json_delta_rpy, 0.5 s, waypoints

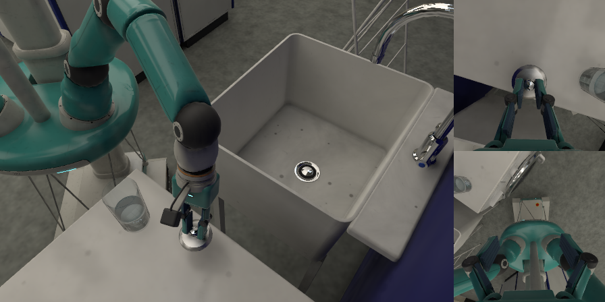R 371 16 644, 0 0 -100, 0 -100 0, 96. L 533 458 385, 27 -14 -95, -48 -88 0, 19. Camera 811 516 980, -61 3 -79, 10 99 -4

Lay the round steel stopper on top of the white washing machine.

{"right": {"position": {"x": -0.6, "y": 0.2, "z": 0.2}}, "left": {"position": {"x": 20.8, "y": -25.2, "z": -54.0}, "rotation": {"roll": -0.5, "pitch": -0.3, "yaw": -4.6}, "grip": 0.00}}
